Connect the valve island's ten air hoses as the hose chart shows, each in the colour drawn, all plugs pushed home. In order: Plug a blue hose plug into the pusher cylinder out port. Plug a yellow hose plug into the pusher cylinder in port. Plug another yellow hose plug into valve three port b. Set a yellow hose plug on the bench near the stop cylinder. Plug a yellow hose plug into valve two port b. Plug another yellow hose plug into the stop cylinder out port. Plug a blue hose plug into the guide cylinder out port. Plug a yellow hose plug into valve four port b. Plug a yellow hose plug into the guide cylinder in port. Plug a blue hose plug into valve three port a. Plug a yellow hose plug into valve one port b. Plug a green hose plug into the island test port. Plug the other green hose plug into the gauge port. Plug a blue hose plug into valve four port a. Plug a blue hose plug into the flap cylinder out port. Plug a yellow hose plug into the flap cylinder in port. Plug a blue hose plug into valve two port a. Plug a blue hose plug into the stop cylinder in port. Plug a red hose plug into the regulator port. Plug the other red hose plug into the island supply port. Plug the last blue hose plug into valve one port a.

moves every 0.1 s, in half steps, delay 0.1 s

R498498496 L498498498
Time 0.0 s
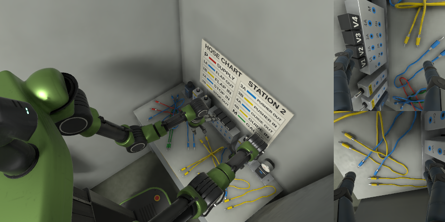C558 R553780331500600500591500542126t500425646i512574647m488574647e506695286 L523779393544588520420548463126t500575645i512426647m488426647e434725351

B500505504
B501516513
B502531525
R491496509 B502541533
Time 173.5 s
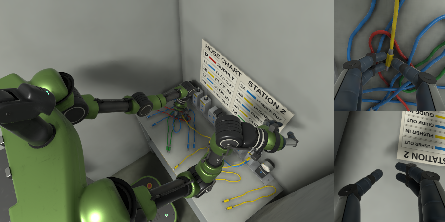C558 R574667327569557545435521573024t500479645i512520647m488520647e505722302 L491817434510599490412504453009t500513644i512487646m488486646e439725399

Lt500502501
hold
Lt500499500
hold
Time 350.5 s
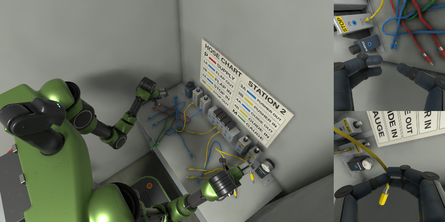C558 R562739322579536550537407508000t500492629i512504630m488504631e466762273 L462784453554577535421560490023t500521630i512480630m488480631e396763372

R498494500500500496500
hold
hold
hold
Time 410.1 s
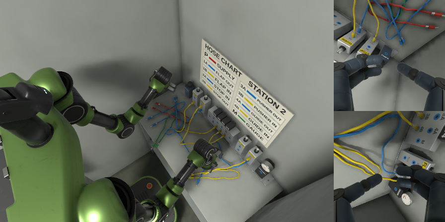C558 R536785343551579533544443570023t500479630i512519630m488519631e456750277 L474761449533592521414520548024t500522630i512480631m488480631e411745380

R478502483522534513500
R476504483522534515500
R478504483520534518500
R478506483519532520500
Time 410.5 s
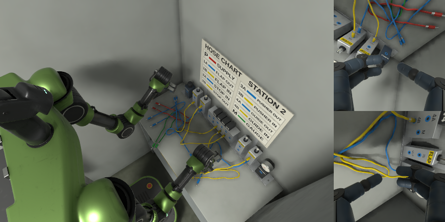C558 R532786340552579533561439550023t500479630i512519630m488519631e453751273 L474761449533592521414519548024t500522630i512480631m488480631e411745380

R478506485517532520500
R478510487515534520500
R478514487513534523500
R478518487511534525500
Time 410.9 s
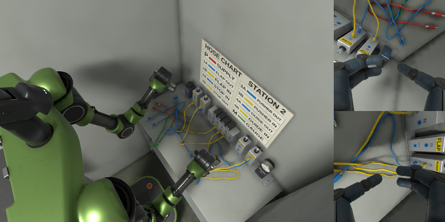C558 R528788338549582531577443529023t500479630i512519630m488519631e451751270 L474761449533592521414519548024t500522630i512480631m488480631e411745380

R478520485509532525500
R478522487507532525500
R478524489503532526500
R481526490501532528500
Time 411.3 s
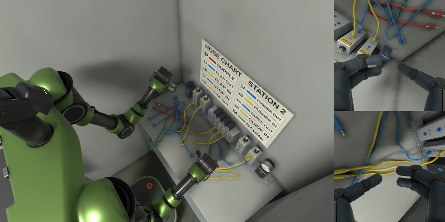C558 R524791335542587526589455508023t500479630i512519630m488519631e450751269 L474761449533592521414519548024t500522630i512480631m488480631e411745380

R483528490500532528500
R483528490500532528500
R482528488497532527500
R480528488495534527500
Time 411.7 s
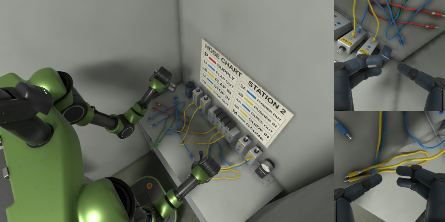C558 R520797334531593519595471489023t500479630i512519630m488519631e451751270 L474761449533592521414519548024t500522630i512480631m488480631e411745380

R481528490495534525500
R481530492493534525500
R483530492493532523500
R485528494493530521500
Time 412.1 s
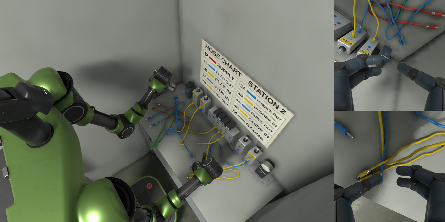C558 R516802332518598511594486469023t500479630i512519630m488519631e453751271 L474761449533592521414519548024t500522630i512480631m488480631e411745380

R485524494494526517500
R487518494496520513500
R491512495497514508500
R494506497
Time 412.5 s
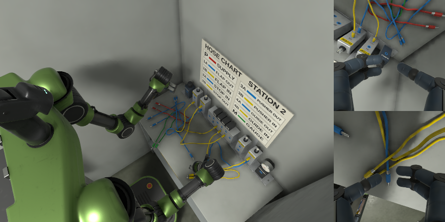C558 R514807331508600504589495454023t500479630i512519630m488519631e454751271 L474761449533592521414519548024t500522630i512480631m488480631e411745380

hold
R498500498
hold
hold
hold
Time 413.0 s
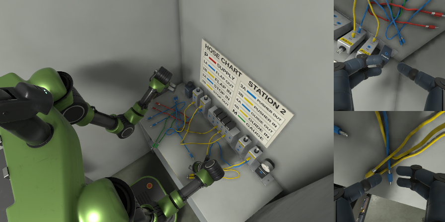C558 R513808330506600503587496451023t500479630i512519630m488519631e454751271 L474761449533592521414519548024t500522630i512480631m488480631e411745380

R497502492
R492506487
R489512479500502502500
R487518473500502504500
R486524471
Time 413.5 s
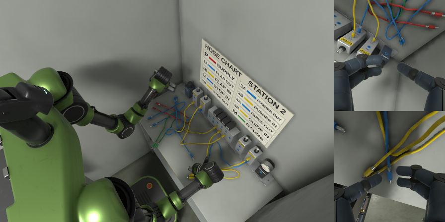C558 R512810328505600503587497451023t500479630i512519630m488519631e452751270 L474761449533592521414519548024t500522630i512480631m488480631e411745380

R484530472500500504500
R487534477
R492536485t500501500
R495534493
